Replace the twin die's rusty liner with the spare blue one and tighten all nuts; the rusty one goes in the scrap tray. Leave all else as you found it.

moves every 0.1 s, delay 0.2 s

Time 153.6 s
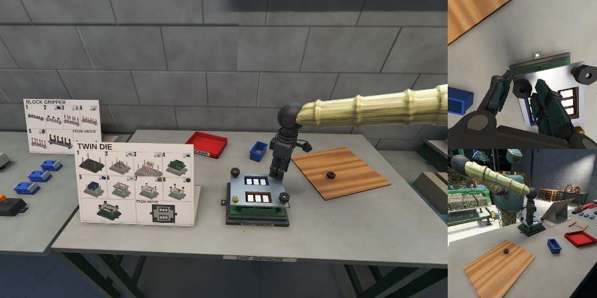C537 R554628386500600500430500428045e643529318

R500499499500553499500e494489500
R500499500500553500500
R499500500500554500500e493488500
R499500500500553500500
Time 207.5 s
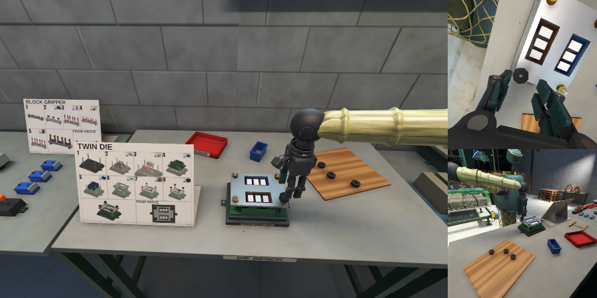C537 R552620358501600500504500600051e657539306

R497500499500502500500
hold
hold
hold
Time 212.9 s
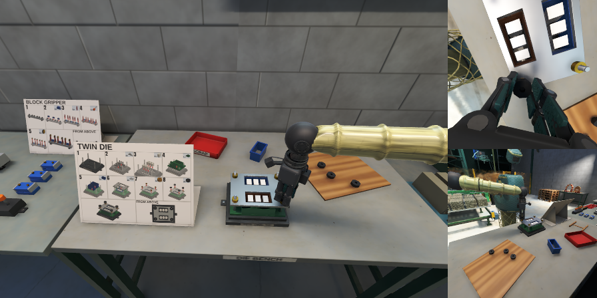C537 R552629357500600500562501578041e659553308

R500499500500505500500
R500499500500524500500e501501499
R500499500500542499500
R500500500500550499500e499499501
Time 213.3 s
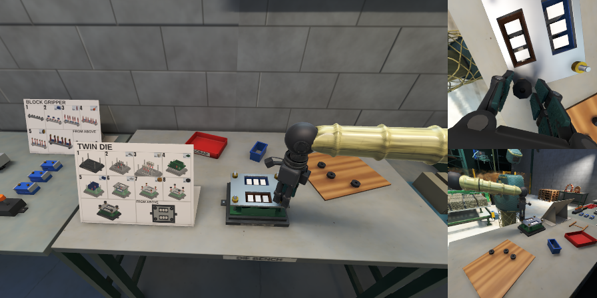C537 R552629357499600500573501568045e660553308

R499500500500552500500
R499500499500552500500e501499499
R500499500500552500500
R500500500500552500500e498496500
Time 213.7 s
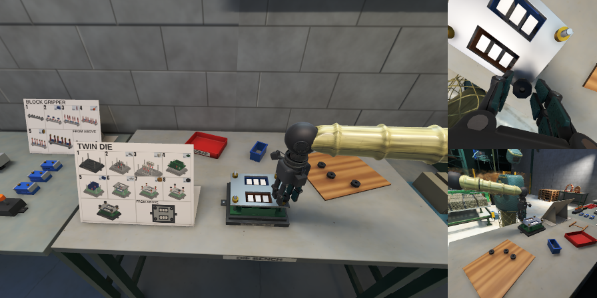C537 R552629357500600500600500499045e659552308

R499500500500552499500e499497501
R499500499500552499500
R499500500500552500500e499497500
R499499500501552500500
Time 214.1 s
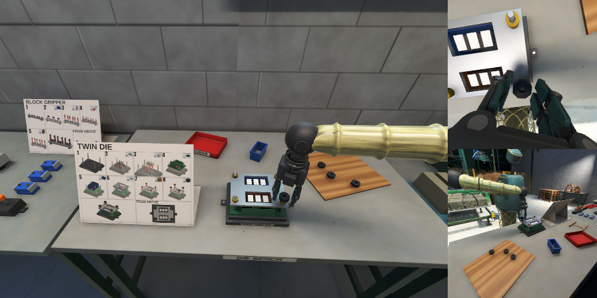C537 R552629357500600500577500436045e659550308

R500500500500552500500e499498500
R500500500500552500500
R499500499500552500500e500499500
R499499499500552500500
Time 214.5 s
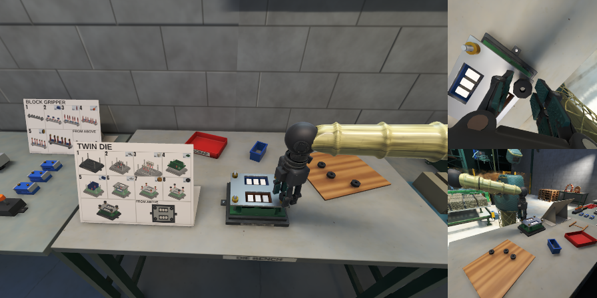C537 R552629358500600500500500400045e659549308

R500500500500552500500e499497500
R500500500500552500500
R499500500500552500500e498497501
R499499500500551500500
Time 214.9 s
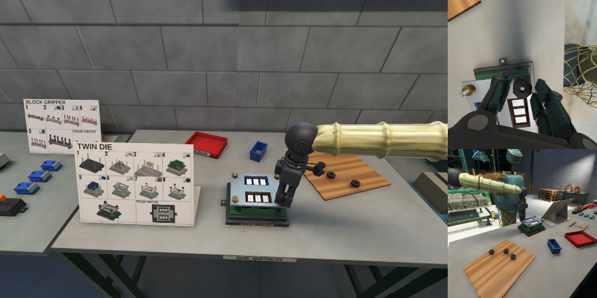C537 R552629357500600500437500422045e658547308

R499500500500552500500e498498501
R500499500500552500500
R500500500500552500500e499496500
R500499500500552500500
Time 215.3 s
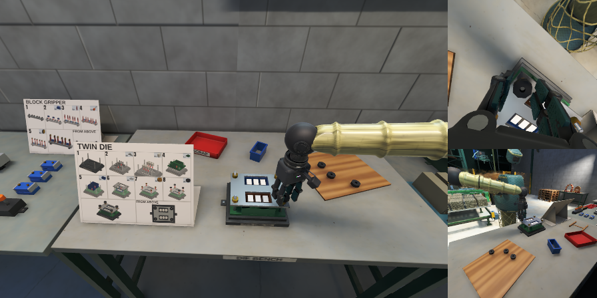C537 R552629357500600500401500488045e658546308

R499500499500552500500e499497500
R499500499500552500500
R500500500500552500500e499497500
R500499500500551500500
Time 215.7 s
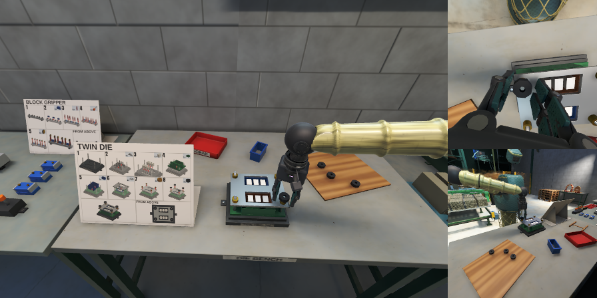C537 R552629357500600500421500561045e657544308

R500500500500544500500e499498500
R499499500500531500500
R499500500500518500475
hold
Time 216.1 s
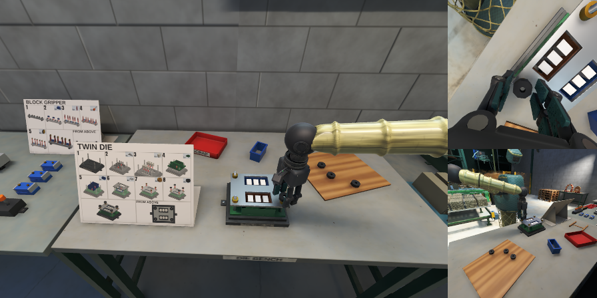C537 R552629357500600500482500598045e657543308

R500500500500502500500
hold
R500500500500488500500
R500500500500467500500e501504500
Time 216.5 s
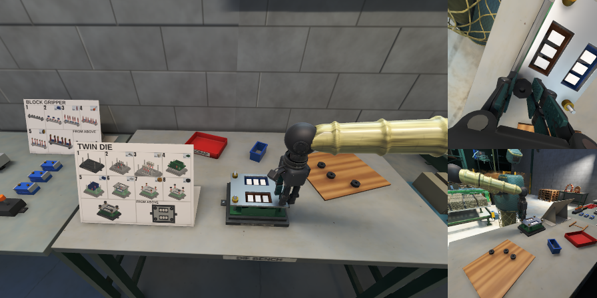C537 R552629357500600500489500599031e657542308

R500500500500453500500
R500500500500449500500e500506501
R500500500500449500500
R499500500500449500500e501506501
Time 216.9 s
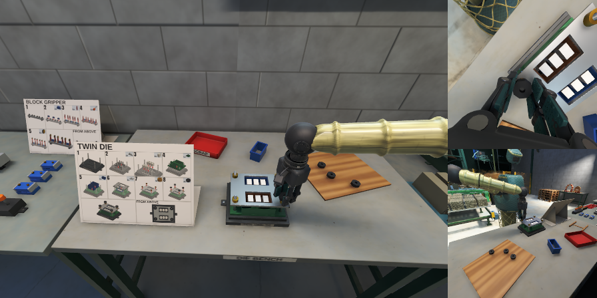C537 R552629357500600500435500576031e657544308

R499500500500448500500
R500499500500448500500e501505500
R500500500500448500500
R499499500500449500500e502505500
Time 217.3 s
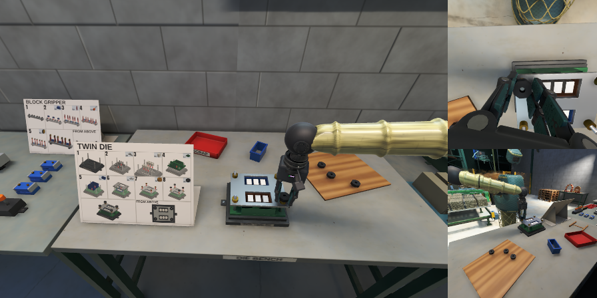C537 R552629357500600500400500509031e658545308

R499500500500449500500
R499499500500448500500e500504501
R499500500500448500500
R499499500500449500500e500505501
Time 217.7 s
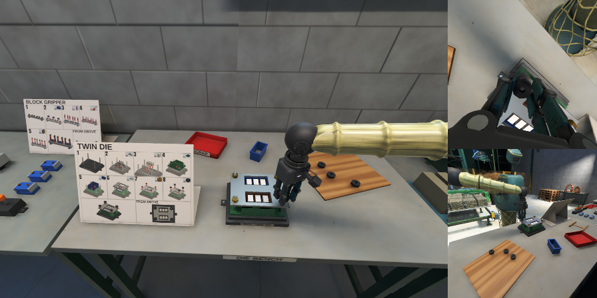C537 R552629357500600500422500437031e658547308

R499500500500449500500
R499499500500448500500e501504500
R499500500500448500500
R499499500500449500500e501503500
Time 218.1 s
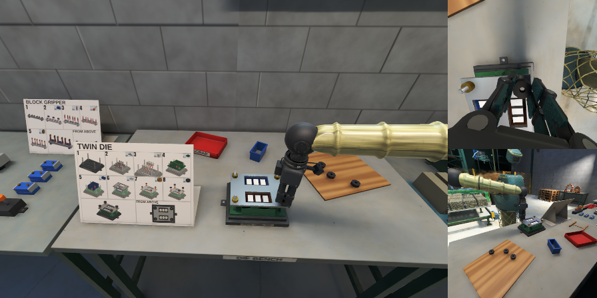C537 R552629357500600500478500402031e658549308

R499500500500449500500
R499499500500448500500e500505501
R499499500500448500500
R499499500500448500500e500505501
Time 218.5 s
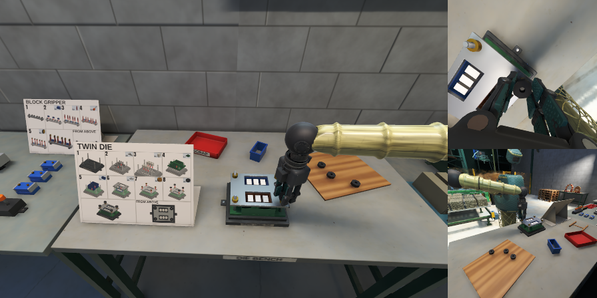C537 R552629357500600500552500414031e659550308

R499499500500449500500
R499499500500449500500e500504501
R499499500500448500500
R499499500500448500500e499502501
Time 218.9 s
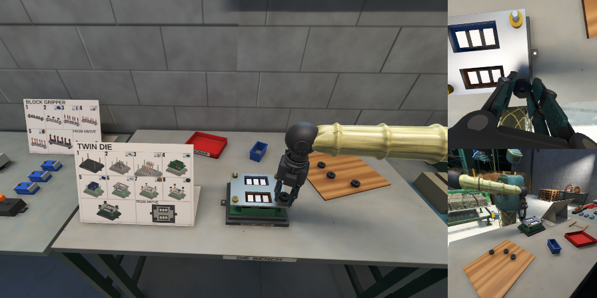C537 R552629357500600500599500484031e659552308

R499499500500448500500
R499499500500449500500e501504500
R499499500500451500500
R499500500500468500500
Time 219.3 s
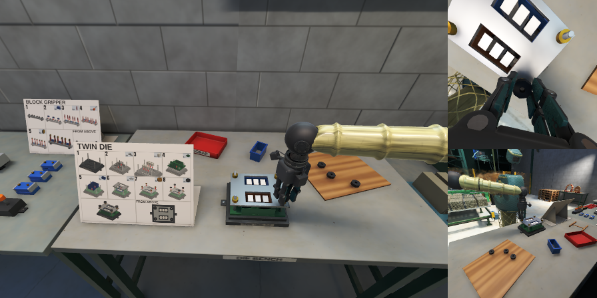C537 R552628357500600500582500557031e659552308

R499500500500488500500
hold
hold
R499500500500500500514
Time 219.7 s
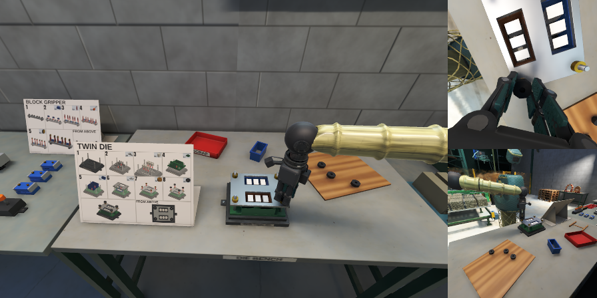C537 R552628357500600500562500578031e659553308

hold
hold
hold
hold
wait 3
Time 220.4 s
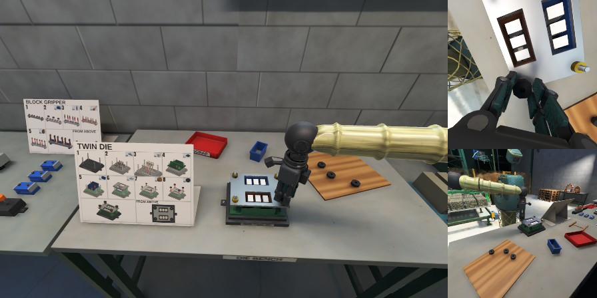C537 R552628357500600500562500578045e659553308

R500499500500502500500
R500499500500520500500e500502500
R500500500500540500500
R500500499500550500500e499500500
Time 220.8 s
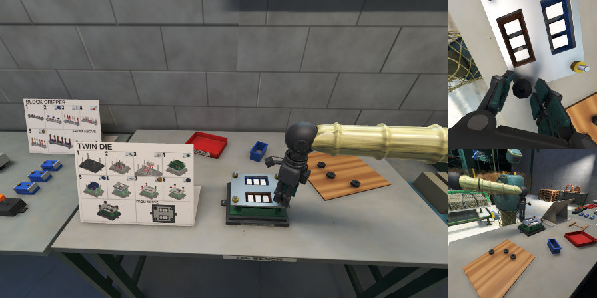C537 R552628357500600500571500570045e659553308

R499500499500551500500
R499500500500552500500e499497500
R499499500500552499500
R500500500500552499500e500496500
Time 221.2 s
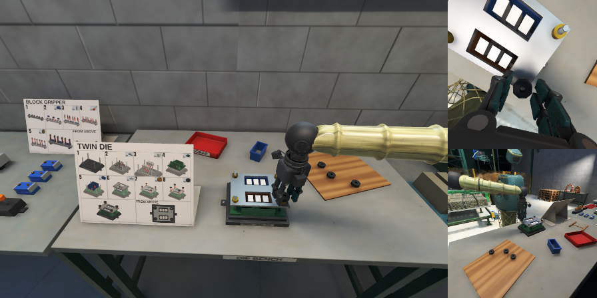C537 R552628357500600500600500493045e659552308

R500500500500552500500
R500500500500552500500e501499499
R499499500500552500500
R499500500500552500500e499498500
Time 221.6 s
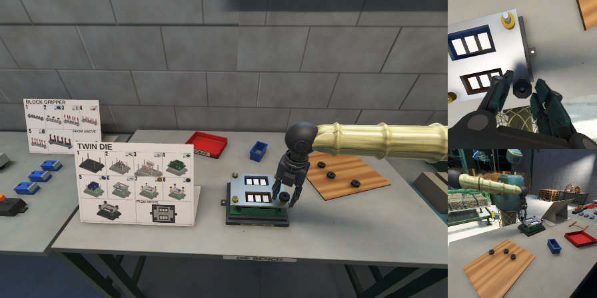C537 R552628357500600500566500425045e659550308

R499499500500552500500
R500500499500552500500e499498500
R500499499500552499500
R499500500500552499500e498497502
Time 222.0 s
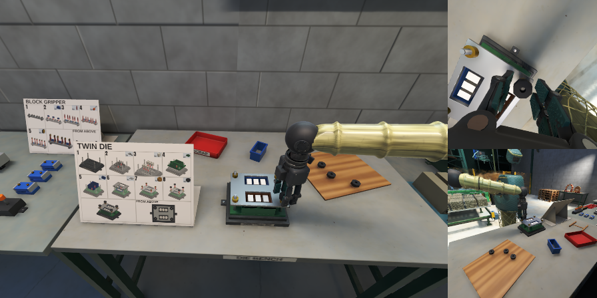C537 R552628357500600500494500400045e659549308

R499500500500551500500
R499500500500551500500e501497499
R500499500500552500500
R500500500500552500500e499497500
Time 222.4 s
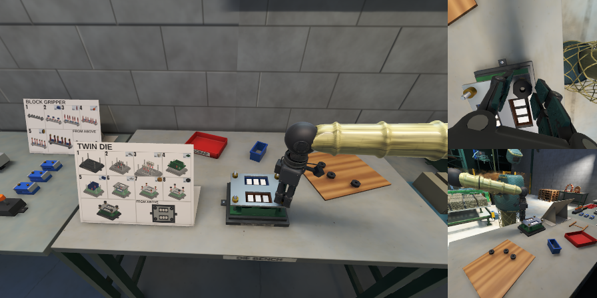C537 R552628357500600500433500425045e658547308

R499500500500552500500
R499500499500552500500e499498500
R500499500500552500500
R500499500500552500500e498497500
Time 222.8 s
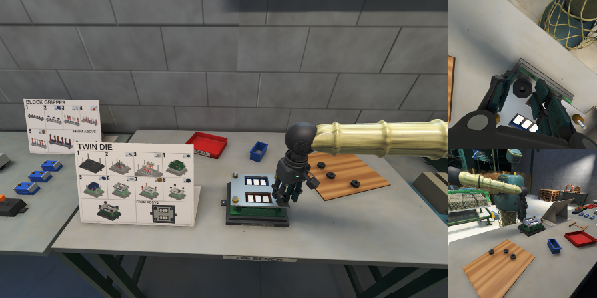C537 R552629357500600500400500494045e658546308

R499499500500552500500
R499500499500551500500e499497500
R500500500500552500500
R500500500500552500500e498496500
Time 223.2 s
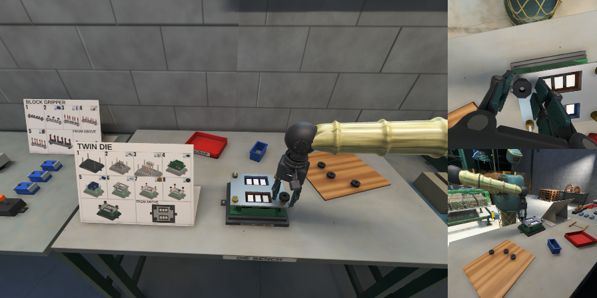C537 R552628357500600500424500565045e657544308

R500499500500547500500e500498499
R499500500500534500500
R499500500500520500475
R499500500500509500500
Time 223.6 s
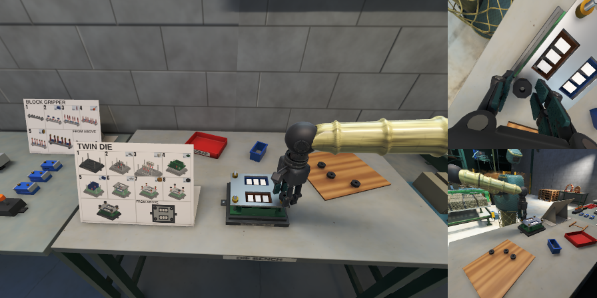C537 R552628357500600500481500598045e657542307

hold
R500500500
R500500500500492500500
R500500500500472500500e501504500
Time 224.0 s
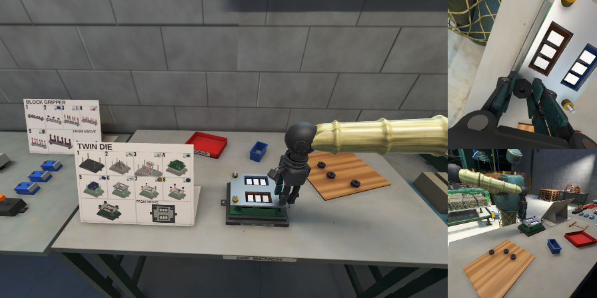C537 R552628357500600500488500599031e657542308

R500500500500455500500
R500500500500449500500e501506501
R500500500500449500500
R500500500500449500500e501507501
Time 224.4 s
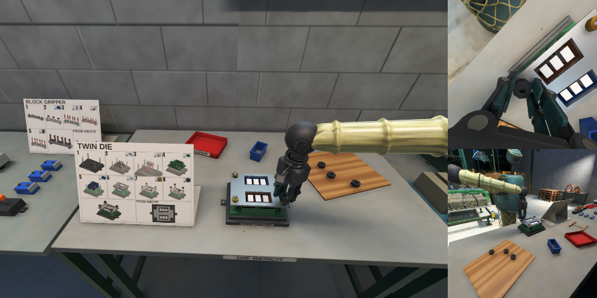C537 R552628357500600500438500578031e657543308

R500500500500448500500
R500500500500448500500e501505500
R500500500500449500500
R499500500500449500500e501505501
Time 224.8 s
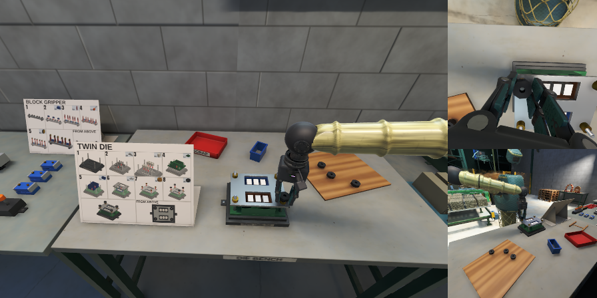C537 R552628357500600500400500503031e658545308

R499500500500448500500
R499500500500448500500e502504500
R499500500500448500500
R499500500500449500500e502505500
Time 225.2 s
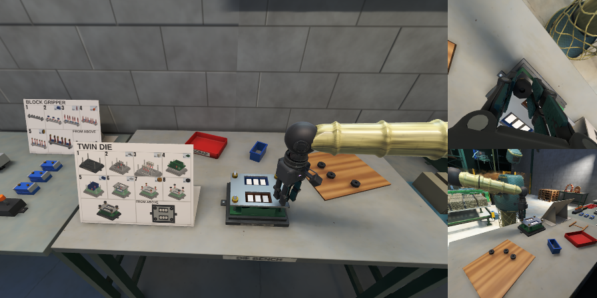C537 R552628357500600500426500433031e658547308

R499500500500449500500
R499500500500448501500e501504499
R499500500500448500500e501505500
R499500500500449500500
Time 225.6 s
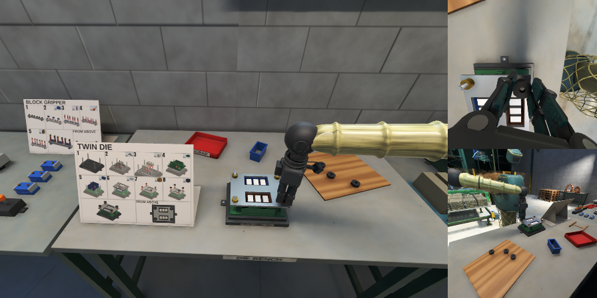C537 R552628357500600500484500401031e658548308

R499500500500449500500e501504500
R499500500500448500500
R499500500499448500500e501505501
R499500500499449500500
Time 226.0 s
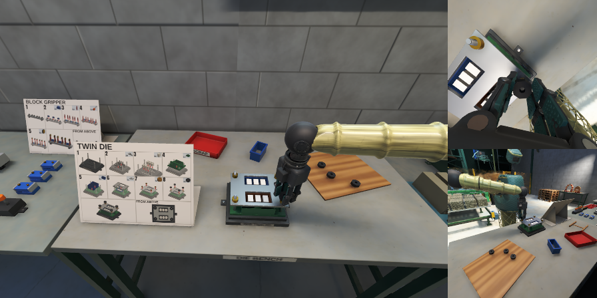C537 R552628357500600501557500418031e659550308

R499499500499449500500e502504500
R499500500499448500500
R499499499500448500500e501505500
R499499499500449500500
